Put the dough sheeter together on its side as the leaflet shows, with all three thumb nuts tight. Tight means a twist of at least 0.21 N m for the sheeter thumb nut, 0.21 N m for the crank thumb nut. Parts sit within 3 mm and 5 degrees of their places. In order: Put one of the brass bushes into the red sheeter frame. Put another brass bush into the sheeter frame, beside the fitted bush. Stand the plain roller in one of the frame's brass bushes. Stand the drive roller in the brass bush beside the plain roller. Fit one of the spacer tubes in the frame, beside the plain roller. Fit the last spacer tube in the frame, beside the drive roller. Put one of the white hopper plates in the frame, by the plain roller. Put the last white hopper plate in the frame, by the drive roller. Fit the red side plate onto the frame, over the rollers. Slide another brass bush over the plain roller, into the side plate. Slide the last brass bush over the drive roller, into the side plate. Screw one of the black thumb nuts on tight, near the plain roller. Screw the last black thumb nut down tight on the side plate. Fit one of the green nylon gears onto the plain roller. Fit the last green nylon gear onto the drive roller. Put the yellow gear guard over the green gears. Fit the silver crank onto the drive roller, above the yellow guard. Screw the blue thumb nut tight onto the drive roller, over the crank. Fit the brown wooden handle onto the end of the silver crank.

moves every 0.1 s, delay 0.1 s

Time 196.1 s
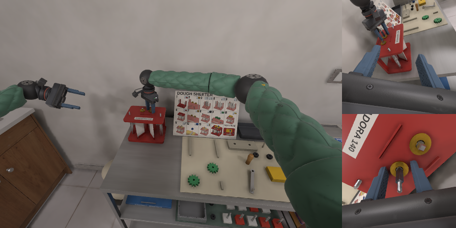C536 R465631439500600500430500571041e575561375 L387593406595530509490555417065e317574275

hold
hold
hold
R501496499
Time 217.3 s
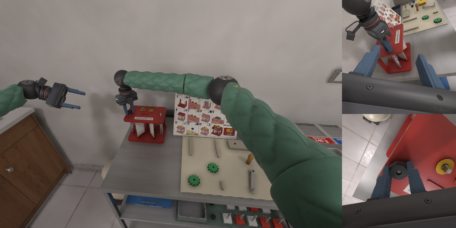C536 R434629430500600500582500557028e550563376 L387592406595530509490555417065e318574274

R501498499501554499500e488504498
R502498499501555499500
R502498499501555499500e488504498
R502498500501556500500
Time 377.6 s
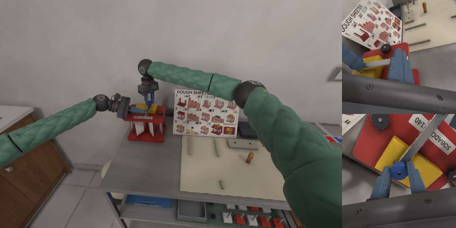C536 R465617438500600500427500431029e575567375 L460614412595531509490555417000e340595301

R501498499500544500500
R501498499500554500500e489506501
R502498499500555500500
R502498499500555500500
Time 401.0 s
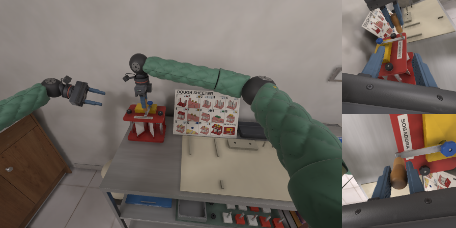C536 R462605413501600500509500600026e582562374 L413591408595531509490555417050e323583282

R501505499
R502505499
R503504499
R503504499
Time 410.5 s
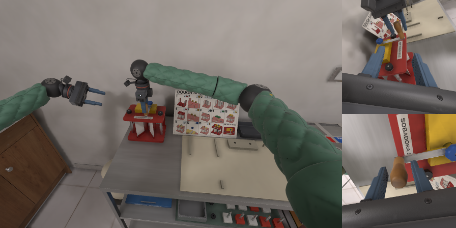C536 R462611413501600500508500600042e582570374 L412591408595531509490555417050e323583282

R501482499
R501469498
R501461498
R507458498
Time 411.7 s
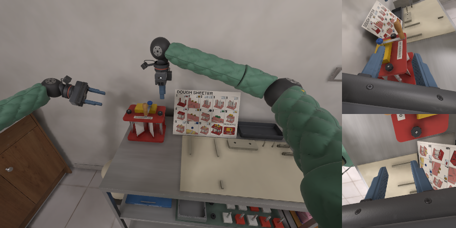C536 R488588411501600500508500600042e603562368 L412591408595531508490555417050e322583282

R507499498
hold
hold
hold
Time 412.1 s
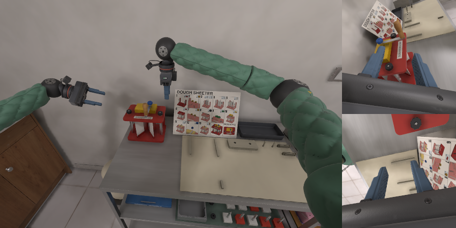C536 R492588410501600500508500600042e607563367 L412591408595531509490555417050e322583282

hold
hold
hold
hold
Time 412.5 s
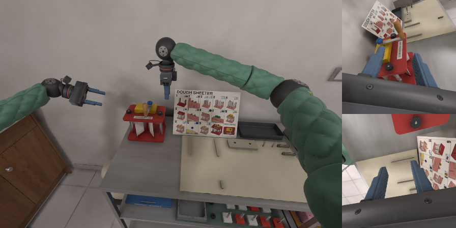C536 R492588410501600500508500600042e607563367 L412591408595531509490555417050e322583282

hold
hold
hold
hold
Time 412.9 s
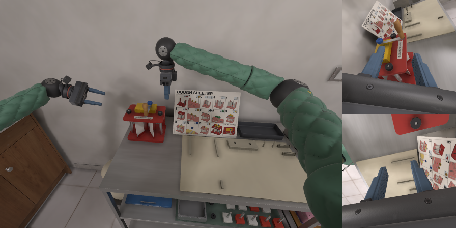C536 R492588410501600500508500600042e607563367 L412591408595531509490555417050e322583282

hold
hold
hold
hold
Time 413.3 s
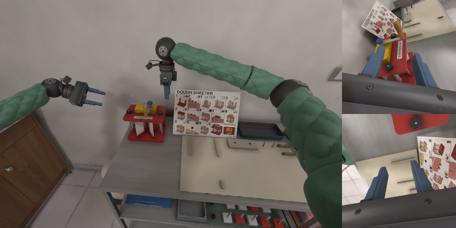C536 R492588410501600500508500600042e607563367 L412591408595531509490555417050e322583282

done
